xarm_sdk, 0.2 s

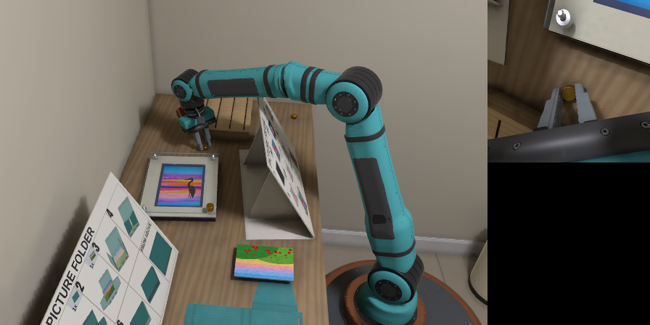R 750 210 21, -20 -13 -97, 14 98 -16, 21. Base. Camera -342 1015 1001, 59 -53 -61, -65 -76 4
arm.set_servo_cartesian([750.5, 210.3, 20.6, -170.7, -10.1, 170.5])
arm.set_gripper_position(161)
base.move(0.0, 0.0, 0.0)

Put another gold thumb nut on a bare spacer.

arm.set_servo_cartesian([750.3, 210.3, 33.0, -170.8, -10.0, 170.5])
arm.set_gripper_position(0)
base.move(0.1, -0.1, 0.0)
